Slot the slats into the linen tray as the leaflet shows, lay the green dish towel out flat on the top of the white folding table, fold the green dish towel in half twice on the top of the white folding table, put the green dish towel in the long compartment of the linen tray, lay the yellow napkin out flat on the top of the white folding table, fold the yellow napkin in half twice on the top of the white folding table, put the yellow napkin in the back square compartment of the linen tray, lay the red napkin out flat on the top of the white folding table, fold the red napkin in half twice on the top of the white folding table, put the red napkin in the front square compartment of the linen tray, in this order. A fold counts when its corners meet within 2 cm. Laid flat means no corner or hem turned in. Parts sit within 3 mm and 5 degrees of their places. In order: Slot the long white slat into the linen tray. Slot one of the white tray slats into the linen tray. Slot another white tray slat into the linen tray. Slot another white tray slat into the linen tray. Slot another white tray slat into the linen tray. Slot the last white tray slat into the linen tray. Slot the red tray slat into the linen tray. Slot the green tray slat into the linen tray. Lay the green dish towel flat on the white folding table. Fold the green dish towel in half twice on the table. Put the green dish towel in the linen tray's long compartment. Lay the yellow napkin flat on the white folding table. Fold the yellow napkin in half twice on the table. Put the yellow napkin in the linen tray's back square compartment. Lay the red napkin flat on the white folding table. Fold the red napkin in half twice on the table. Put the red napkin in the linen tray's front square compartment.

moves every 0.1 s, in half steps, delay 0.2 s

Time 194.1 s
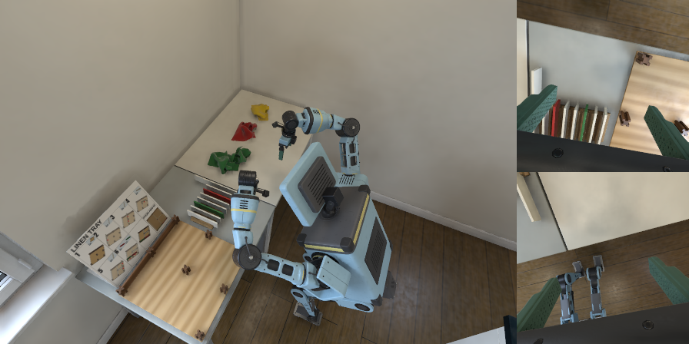C550 R541770511500600500544500590110e616731520 L493781429500600500456500410110e495761360

hold
B505499500
B517495500
B531490500
B543487500
B549486499
B547486499
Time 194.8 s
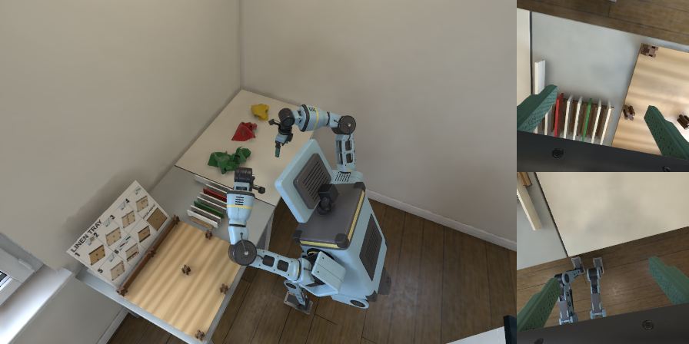C550 R532770520500600500544500590110e607731528 L484781437500600500456500410110e485761368

B539488500
B526492500
B510497500
hold
hold
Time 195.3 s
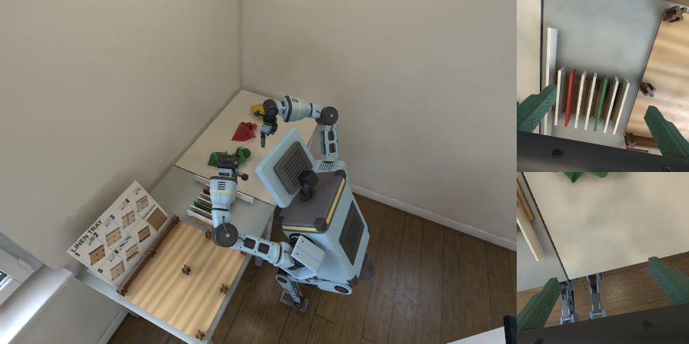C550 R517771534500600499544500590110e593731541 L469782451500600500456500410110e471761382

hold
hold
hold
hold
hold
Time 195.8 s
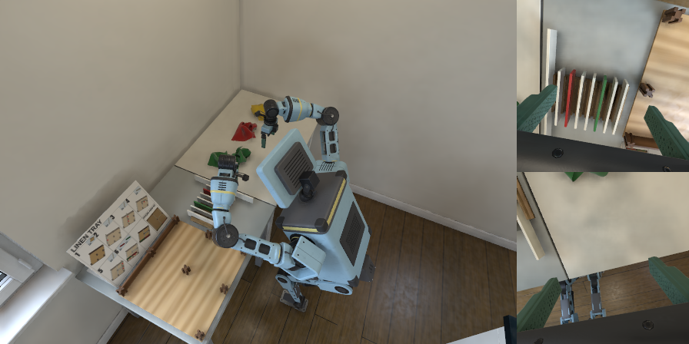C550 R519770532500600500544500590110e594731541 L470782450500600500456500410110e472761381

L498508508500484500495e506484499
L494514517500468500491e512472497
L493514520500462500500
L495514519500462500495
L493516520500464500500
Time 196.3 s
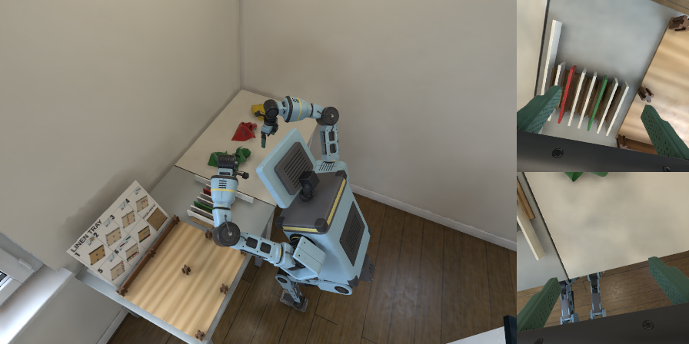C550 R519770532500600500544500590110e594731541 L469784453500600500474500403101e474758382

L493514520500464500496
L496514521501462502500
L495514519501462502495e504494511
L494512517502464499500
L494510517502464499496
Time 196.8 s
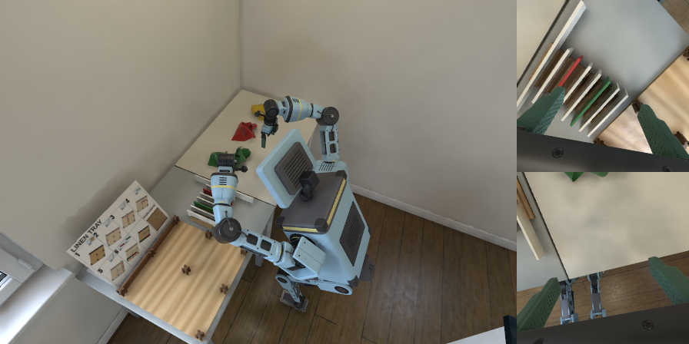C550 R519770532500600500544500590110e594731541 L468788458500600500510500400087e474758386

L495514519500462500500
L493514520500462500495
L493514520500464500500
L495514519500464500496
L495514519500464500500
